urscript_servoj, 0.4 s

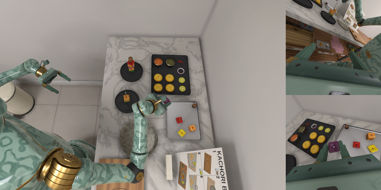R joints 27 45 -8 112 43 -99 -103, 562 -456 138, 68 -39 -62, -50 -86 0, 34. L joints 29 51 -37 101 -78 72 -78, 415 149 68, -3 -94 -33, -92 -10 39, 110. Torso joints 315. Base. Camera 182 -487 1039, 36 16 -92, 43 -90 1
servoj([0.4634, 0.7809, -0.1417, 1.9552, 0.7506, -1.7284, -1.8004]) # right
rq_move(176) # right
servoj([0.4983, 0.8977, -0.6467, 1.7663, -1.3606, 1.2634, -1.3603]) # left
rq_move(0) # left
set_torso([0.315])
set_base([0.000, 0.000, 0.0000])

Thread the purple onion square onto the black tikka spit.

servoj([0.3659, 0.8930, -0.0823, 2.1130, 0.9532, -1.5841, -2.0095]) # right
rq_move(185) # right
servoj([0.4985, 0.8978, -0.6469, 1.7665, -1.3613, 1.2628, -1.3594]) # left
